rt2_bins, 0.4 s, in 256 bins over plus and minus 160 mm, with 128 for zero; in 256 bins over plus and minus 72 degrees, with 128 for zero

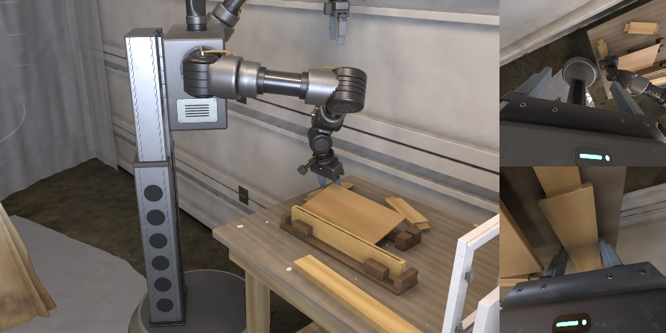R 475 -94 18, 26 18 -95, -57 82 0, 56. L 505 66 493, 0 0 -100, 0 -100 0, 110. Camera 120 -1552 731, 5 92 -39, 100 -6 -2

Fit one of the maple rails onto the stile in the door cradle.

0 128 130 160 128 128 128 171 128 128 128 128 128 128 0
